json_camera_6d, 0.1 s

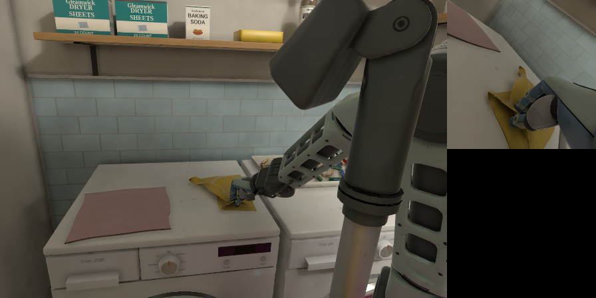R 38 165 869, -23 80 55, -56 -57 60, 1, tips 13 32 106, 18 48 107, 3 43 106, -11 40 102, -24 44 92. Camera 1294, 3 -95 -31
{"arm": {"position": [0.038, 0.165, 0.869], "rotation": [-0.796, 0.166, -0.582, -0.558, -0.574, 0.599], "gripper": 0.001, "thumb": [0.013, 0.032, 0.106], "index": [0.018, 0.048, 0.107], "middle": [0.003, 0.043, 0.106], "ring": [-0.011, 0.040, 0.102], "little": [-0.024, 0.044, 0.092]}}

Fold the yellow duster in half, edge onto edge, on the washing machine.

{"arm": {"position": [0.038, 0.166, 0.869], "rotation": [-0.794, 0.168, -0.584, -0.560, -0.573, 0.598], "gripper": 0.000, "thumb": [0.014, 0.048, 0.101], "index": [0.017, 0.038, 0.104], "middle": [0.004, 0.037, 0.104], "ring": [-0.011, 0.038, 0.102], "little": [-0.023, 0.040, 0.092]}}
